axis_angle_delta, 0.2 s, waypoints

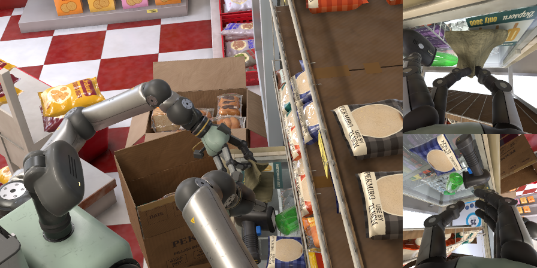R 416 -221 1007, 57 23 -79, -38 93 0, 19, tips 0 -19 145, 23 17 147, 0 18 147, -23 17 147. L 609 -49 915, 31 -70 -64, 91 41 -1, 2, tips 0 16 147, 23 -90 139, 0 -4 142, -23 -104 128. Camera -379 -1018 2109, 52 60 -61, 69 -71 -11

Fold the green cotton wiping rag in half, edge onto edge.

right position: 0.0 0.0 0.0; rotation: -0.99 0.16 -0.06 0.1; gripper: 1.9; thumb: 0.0 -0.1 0.0; index: 0.0 0.0 0.0; middle: 0.0 0.0 0.0; ring: 0.0 0.0 0.0
left position: 0.0 0.0 0.0; gripper: 0.0; thumb: 0.0 -0.5 -0.2; middle: 0.0 0.5 -0.3; ring: 0.0 0.0 0.0
